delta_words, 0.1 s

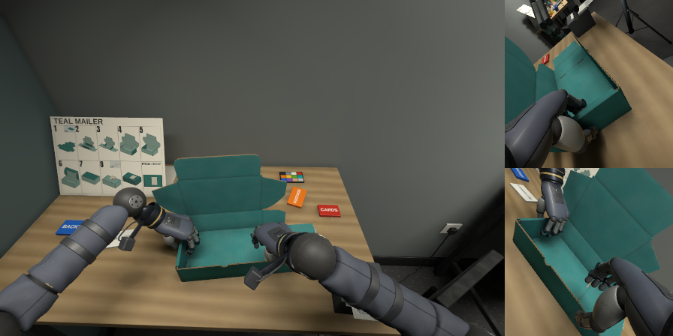R 31 539 305, -5 99 10, -45 -11 89, 50, tips 14 14 124, 21 79 125, 4 79 125, -13 80 121, -28 81 109. L -205 625 369, -5 100 -1, -100 -5 -6, 3, tips 17 -41 122, 24 -59 125, 6 -59 123, -12 -59 120, -27 -58 109. Base. Camera 1522, 0 64 77, 100 0 0

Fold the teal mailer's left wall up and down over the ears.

R right 28 up 1 away 22 tipaway 1 ccw 8 tipleft 1 close 1t500500500i500500500m500500500r500500500l500500500 L left 20 down 1 away 18 cw 3 close 3t503467481i496519491m500513493r500502499l500500500 B500500500
